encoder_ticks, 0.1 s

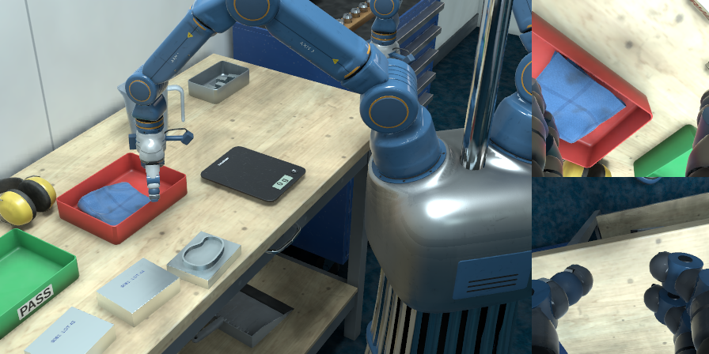R joints -26 43 9 109 -33 45 -60, 388 60 197, 0 0 -100, -51 86 0, 40, tips 0 -32 116, 15 30 117, -15 30 118. L joints 70 25 0 95 -13 40 -65, 179 643 148, -2 3 -100, -100 6 3, 115, tips 0 72 116, 16 -68 119, -15 -67 120. Torso joints 329. Camera -1267 689 1093, 81 -17 -56, -21 -98 -1
1748,2535,2153,3289,1671,2561,1369,40,0,-32,116,15,30,117,-15,30,118,2847,2337,2045,3130,1899,2502,1308,115,0,72,116,16,-68,119,-15,-67,120,329

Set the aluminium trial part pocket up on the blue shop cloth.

1748,2535,2153,3289,1671,2561,1369,40,0,-32,117,15,30,117,-15,30,118,2850,2308,2022,3192,1922,2470,1376,115,0,73,116,16,-71,118,-15,-70,117,329
